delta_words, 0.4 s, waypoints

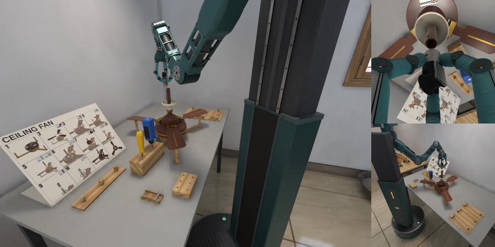R -114 157 933, 0 100 0, 1 0 -100, 21, tips 0 -19 151, 16 9 151, -16 9 151. Base. Camera 1249, -1 41 91, 100 3 0

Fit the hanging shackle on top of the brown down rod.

R right 9 down 4 away 11 tipaway 0 close 14t500522487i474484483m526483482 B500500500
